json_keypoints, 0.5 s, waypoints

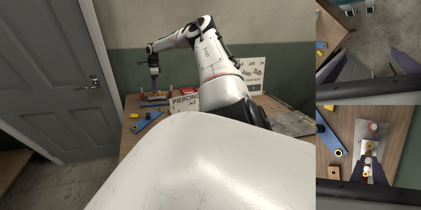R 433 -630 115, 0 0 -100, 58 -81 0, 21. L 366 72 491, 0 0 -100, 0 100 0, 128. Base. Head -62 40. Camera 109 -75 515, 35 -67 -65, -88 -47 0
{"right": {"points": [433.0, -629.7, 234.6, 421.2, -613.3, 114.6, 444.8, -646.3, 114.6]}, "left": {"points": [365.6, 72.2, 610.8, 365.6, 146.2, 490.8, 365.7, -1.8, 490.8]}, "base": [0.0, 0.0, 0.000], "head": [-1.085, 0.707]}

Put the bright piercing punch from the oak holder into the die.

{"right": {"points": [433.1, -629.5, 217.3, 427.1, -621.4, 97.3, 439.0, -638.0, 97.3]}, "left": {"points": [365.7, 72.2, 610.8, 365.7, 146.2, 490.7, 365.8, -1.8, 490.8]}, "base": [0.1, -0.1, 0.000], "head": [-1.083, 0.706]}
